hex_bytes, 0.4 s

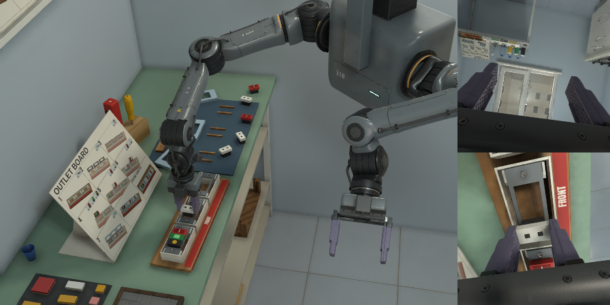R -218 1317 1402, 0 100 0, 96 0 -28, 42. L 204 983 879, -22 50 -84, 97 0 -26, 94. Base. Camera 1403, -4 62 78, 100 7 0

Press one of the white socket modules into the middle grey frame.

8037FF888800800800A87800800800800800800000800800800
